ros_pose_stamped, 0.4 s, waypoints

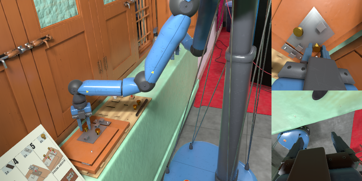R 379 -481 133, 0 0 -100, 0 -100 0, 94. L 526 428 72, 0 0 -100, 75 66 0, 31. Base. Camera -230 1166 791, 45 -76 -47, -88 -47 -9
right_pose: {position: {x: 0.3792, y: -0.4812, z: 0.1331}, orientation: {x: -1.000, y: 0.001, z: 0.000, w: 0.000}}
right_gripper: {position: 0.0940}
left_pose: {position: {x: 0.5261, y: 0.4275, z: 0.0722}, orientation: {x: -0.415, y: -0.910, z: -0.001, w: 0.001}}
left_gripper: {position: 0.0306}
base: {forward: 0.0000, left: 0.0000, turn_left: 0.000}

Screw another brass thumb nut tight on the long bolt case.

right_pose: {position: {x: 0.3791, y: -0.4811, z: 0.1332}, orientation: {x: -1.000, y: 0.001, z: -0.001, w: 0.000}}
left_pose: {position: {x: 0.5255, y: 0.4269, z: 0.0723}, orientation: {x: -0.399, y: -0.917, z: -0.002, w: 0.001}}
left_gripper: {position: 0.0000}
